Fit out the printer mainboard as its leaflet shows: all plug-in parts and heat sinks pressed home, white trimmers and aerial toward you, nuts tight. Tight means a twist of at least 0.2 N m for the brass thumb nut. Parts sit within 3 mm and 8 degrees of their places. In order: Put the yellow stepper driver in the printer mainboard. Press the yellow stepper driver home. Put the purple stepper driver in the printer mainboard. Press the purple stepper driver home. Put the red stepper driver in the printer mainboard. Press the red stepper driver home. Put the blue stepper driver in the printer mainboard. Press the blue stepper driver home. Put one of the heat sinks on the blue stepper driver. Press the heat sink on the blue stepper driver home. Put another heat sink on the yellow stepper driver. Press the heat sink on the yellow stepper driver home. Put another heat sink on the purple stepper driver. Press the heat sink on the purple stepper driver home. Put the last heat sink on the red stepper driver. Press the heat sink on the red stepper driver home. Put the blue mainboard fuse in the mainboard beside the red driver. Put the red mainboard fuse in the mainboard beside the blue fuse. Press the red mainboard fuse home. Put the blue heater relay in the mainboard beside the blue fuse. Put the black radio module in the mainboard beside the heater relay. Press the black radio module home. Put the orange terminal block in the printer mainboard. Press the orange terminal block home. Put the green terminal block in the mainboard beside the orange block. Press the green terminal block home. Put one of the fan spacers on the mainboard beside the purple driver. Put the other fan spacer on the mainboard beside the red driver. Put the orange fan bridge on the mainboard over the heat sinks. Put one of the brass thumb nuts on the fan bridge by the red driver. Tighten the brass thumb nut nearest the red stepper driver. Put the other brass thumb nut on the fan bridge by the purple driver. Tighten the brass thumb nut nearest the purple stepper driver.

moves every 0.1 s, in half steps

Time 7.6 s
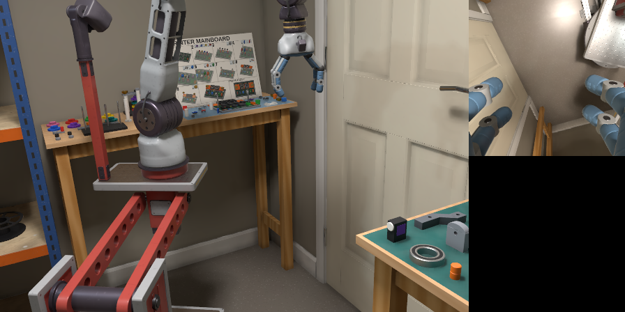C519 R539557556503600502401503487084t518447647i518547647m482547647r482453647e456481602

R511500573504462495500t500508500i500489500m500489500r500511500
R506500571503462493500t500508500i500489500m500489500r500511500
R502500573503464493500t500509500i500489500m500489500r500511500
R501502574504464495500t500509500i500488500m500488500r500512500
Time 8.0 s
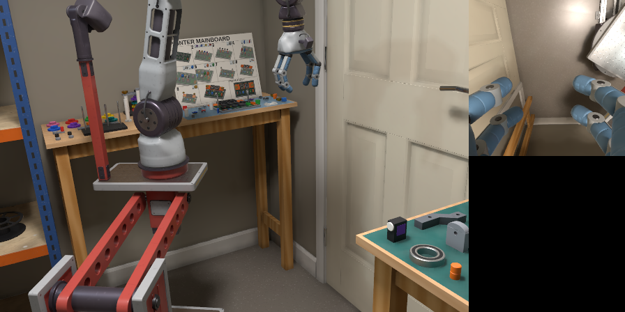C519 R541558572506600506408507460060t518458647i518534647m482534647r482466647e452479607

R498500574504464495500t500509500i500488500m500488500r500512500
R495500573504464495500t500509500i500494500m500494500r500508500
R491500573504462495500t500510500i500494500m500494500r500506500
R486502574502462496500t500511500i500496500m500496500r500504500
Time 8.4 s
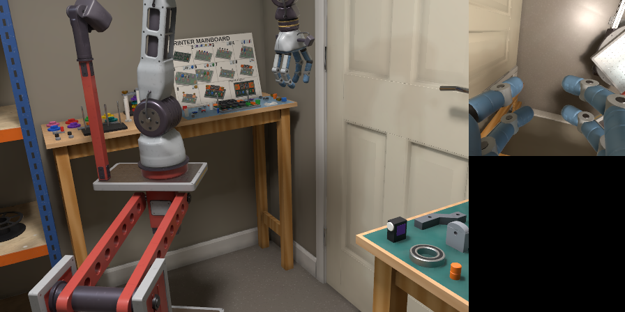C519 R540558589507599510423511437038t518469647i518523647m482523647r482477647e447478611

R483500576504464495500
R481500577504464495500t500506500
R477500577504464495500t500503499i500496499m500496499r500504499
R472500578505464497500t500503500i500499500m500499500r500501500
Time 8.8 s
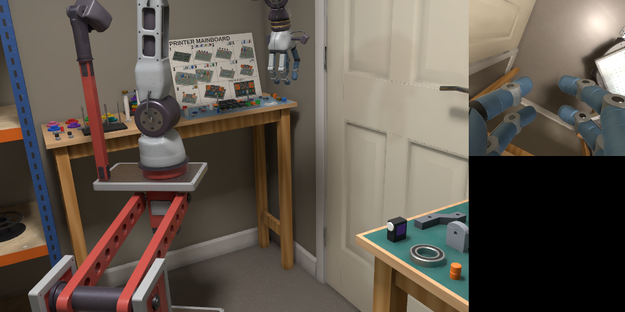C519 R536558605507599513444515419025t518478647i518520647m482520647r482480647e440477615

R470500577505462497500t500502500
R468500578504462495500i500501500m500501500r500499500
R463500578504464495500
R459500579505464497500
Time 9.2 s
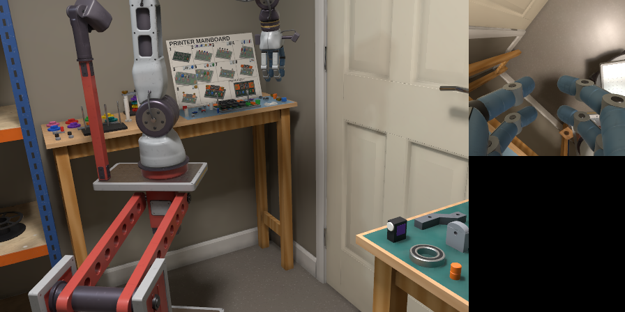C519 R528558623506598518469519407023t518480647i518519647m482519647r482481647e432477616

R456500581505464497500
R455500576506458494500
R472500547502434487500
R490500515497408480500
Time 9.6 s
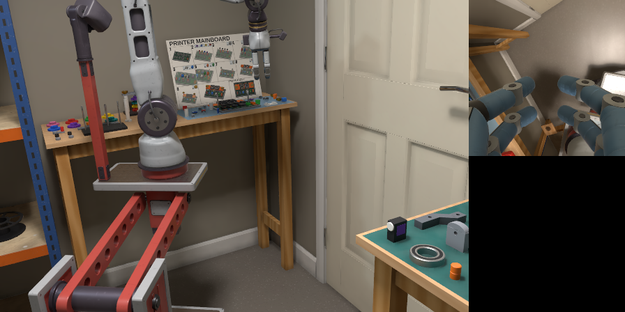C519 R520558637504598521506521402023t518480647i518519647m482519647r482481647e425477616

R500500500498394478500
R498500504498396478500
R478500532500422484500
R453500566502448492500
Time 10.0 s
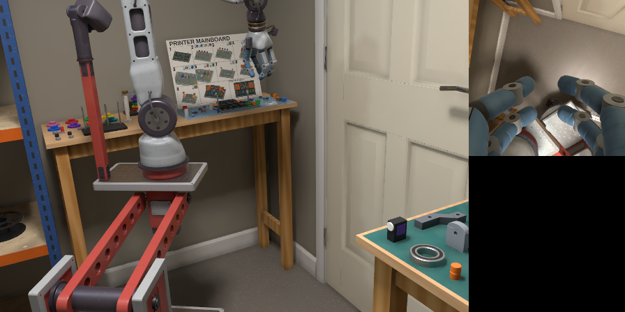C519 R518558640503597523571514431023t518480647i518519647m482519647r482481647e424477615

R442500582504460495500
R439500584505464497500
R433500583505466497500
R431500582507466496500
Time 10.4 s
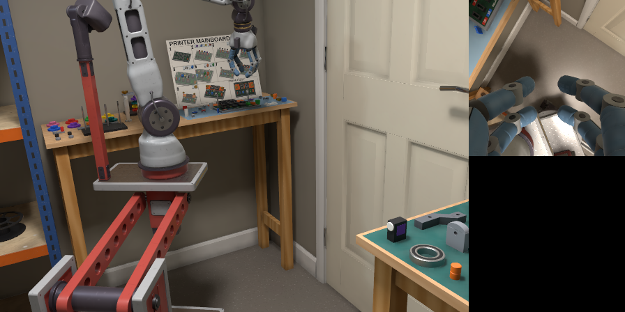C519 R504558658499597525588513454023t518480647i518519647m482519647r482481647e417478611

R429500580507466496500
R429500580506466499500
R427500580506466499500
R426500578506468499500
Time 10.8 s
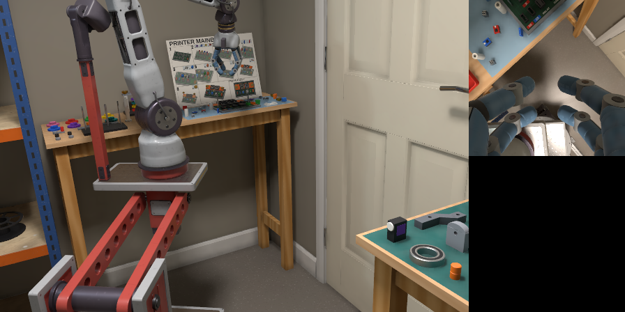C519 R489558676495596528597511479023t518480647i518519647m482519647r482481647e415479605

R423500577506470499500
R422500576506470499500
R421500574506470499500
R423500573506470499500
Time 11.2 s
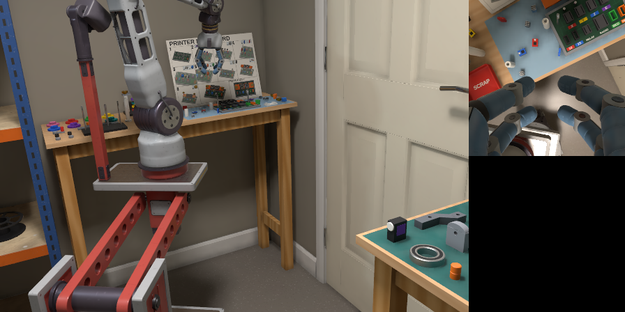C519 R471558692491595530600509502023t518480647i518519647m482519647r482481647e419479601

R420500572506472499500
R419500570506472499500
R419500570504472500500
R419500570505474501500
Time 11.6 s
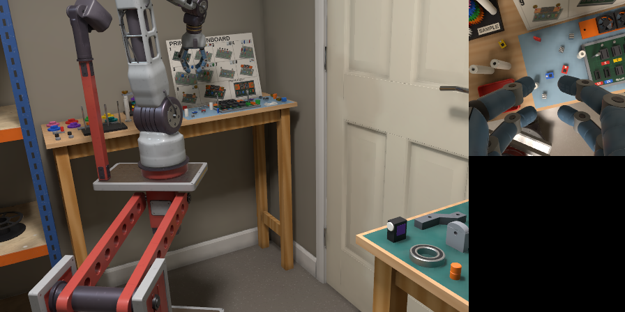C519 R454558707486594530597507524023t518480647i518519647m482519647r482481647e426478603

R416502570507474500500
R415504568506474499500
R416510565504474500500
R417524560505474501500
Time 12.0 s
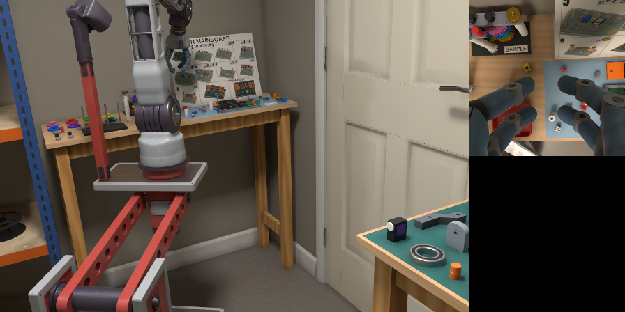C519 R435559721481594530590504543023t518480647i518519647m482519647r482481647e431477612

R422548545507474500500
R429570529506472499500
R435582516506472499500
R442588512505474501500
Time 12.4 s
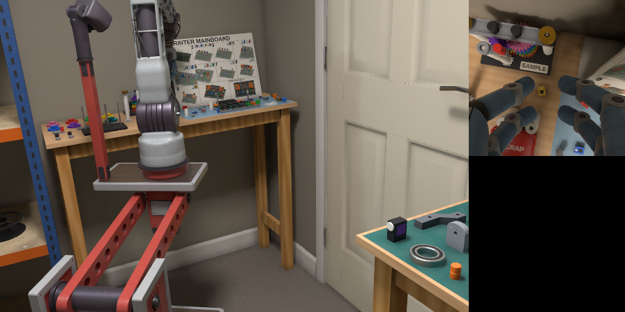C519 R419572728477593529579501561023t518480647i518519647m482519647r482481647e432477623

R459590506504482502500
R479590504503492501500
R494572501
R498552501500500500500
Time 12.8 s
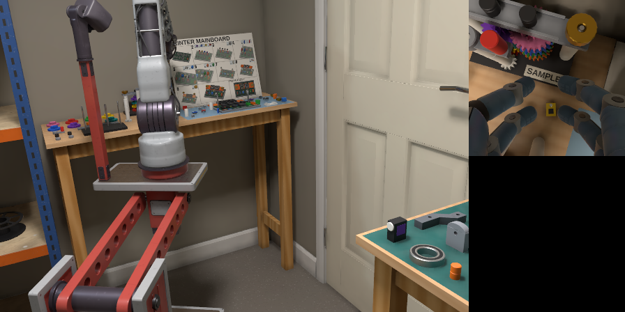C519 R413590729474592529573500568023t518480647i518519647m482519647r482481647e431478633

R500526500
R500510500
hold
hold
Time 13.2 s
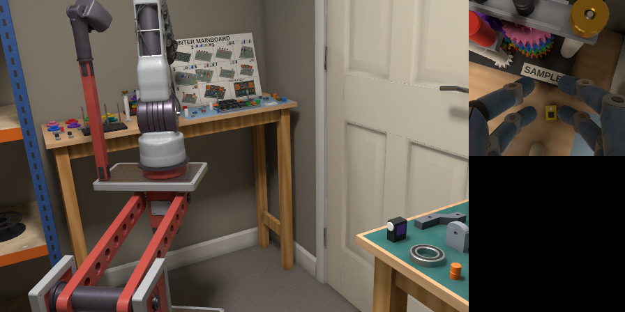C519 R414594729474592529573500568023t518480647i518519647m482519647r482481647e431479636

R508512498
R517524497
R512526497
R504522500
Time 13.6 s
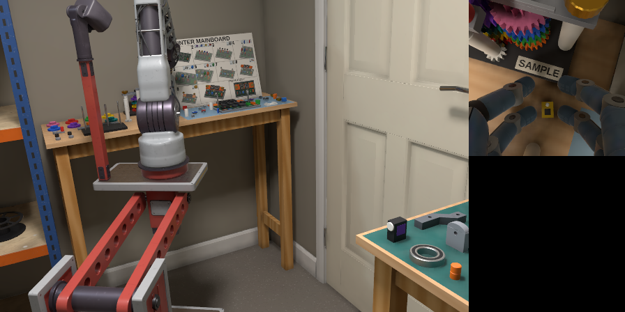C519 R416598728473592529574500568023t518480647i518519647m482519647r482481647e432479638

R500520500
R500516500t500502500i500498500m500498500r500502500
R500510500t500506500i500495500m500495500r500505500
Ri500495500m500495500r500505500
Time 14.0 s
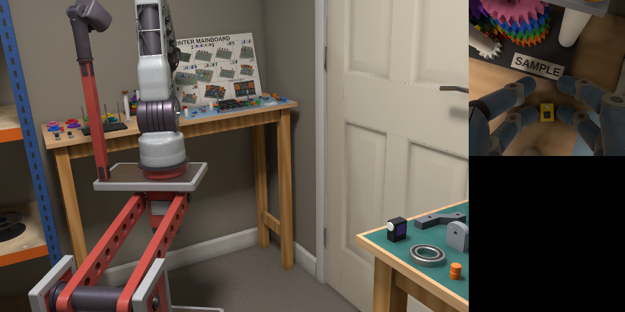C519 R416601728474592529573500568019t518483647i518518647m482518647r482482647e432480640

Rt500506500i500495500m500495500r500505500
R500500500t500506500i500495500m500495500r500505500
Rt500505500i500495500m500499500r500503500
Rt500506500i500495500r500500499
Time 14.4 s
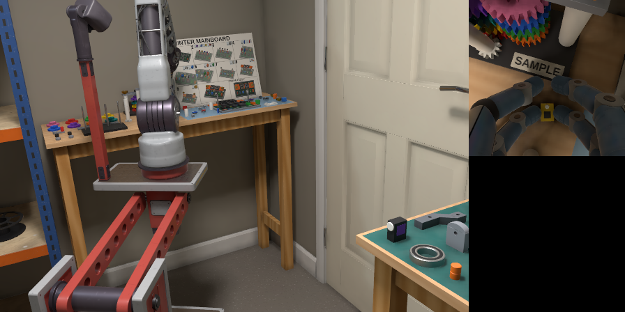C519 R416601728474592529573500568005t518491647i518512647m482514647r482486647e432480640

Rt500505500i500494500r500500499
Rt500504500i500494500
Rt500502499i500497499m500496499r500504499
R500498500t500505497i500493496m500491497r500509497
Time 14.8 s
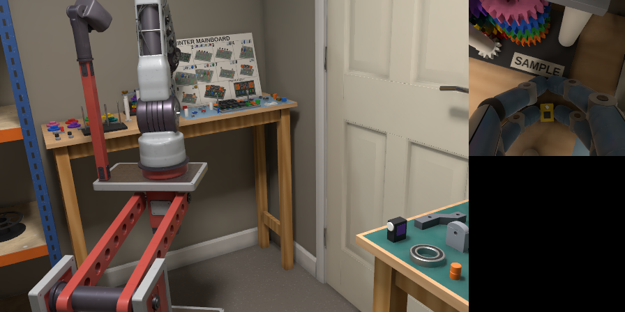C519 R416601728474592529573500568000t518494647i518508647m482515647r482485647e432480641

R500486500t500503498i500496497m500493498r500507498
R500468500500498500500r500506498
R505444501501492497500
R514432501500486496500
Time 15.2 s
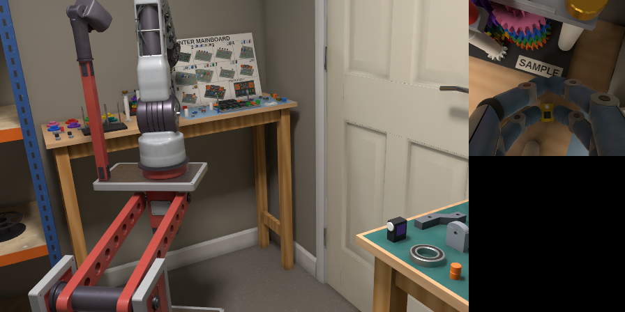C519 R416594729474592528572499570000t518495646i518508646m482514647r482486647e432479636

R533444501498476492500
R550464502494468490500
R563482504493466488500
R570494504493466485500
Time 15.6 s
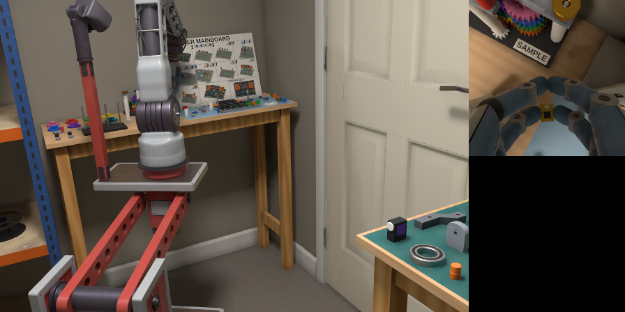C519 R426585729475595520555497583000t518495646i518508646m482514647r482486647e434479635

R570500504493468485500
R570500504492468486500
R570500504490466487500
R572500503489466486500
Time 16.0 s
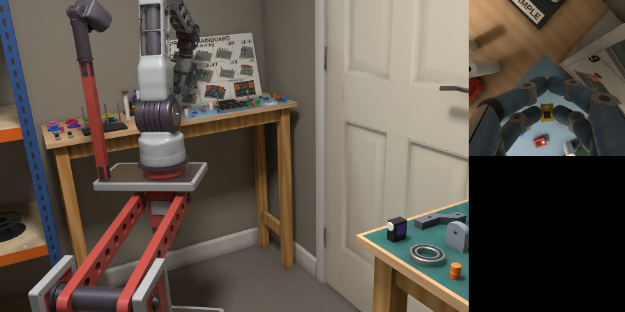C519 R442585729481598508532498595000t518495646i518508646m482514647r482486647e437480642

R572502503489468486500
R568502503490464487500
R542500503499436491500
R514500501507406496500
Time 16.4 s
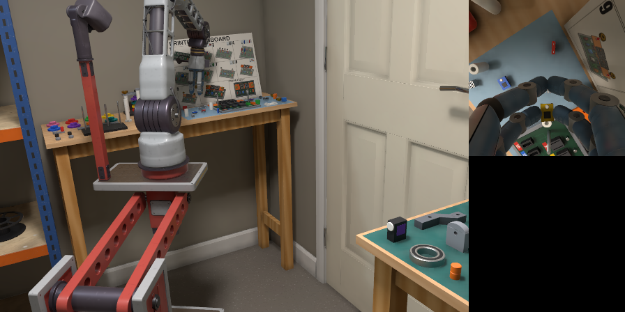C519 R455586730488599498498502600000t518495646i518508646m482514647r482486647e440482648

R500500500512394500500i500497498
R498500501513390502500
R499500498513390502500
R500500500513390502500t500502499
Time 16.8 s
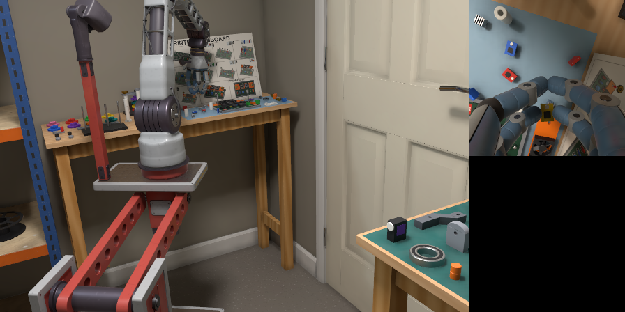C519 R455586729489599498426493567000t518495646i518508646m482514647r482486647e440482649

R500500500513390502500
R503500501510396501500
R527500502501424497500i500496499
R555500502490454492500
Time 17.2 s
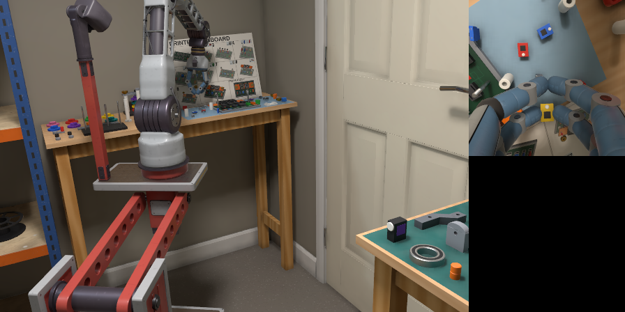C519 R458585730490599496400491501000t518495646i518508646m482514647r482486647e441483650

R568500503487470489500
R569500502484472489500
R570502504481474488500
R570502504481476488500
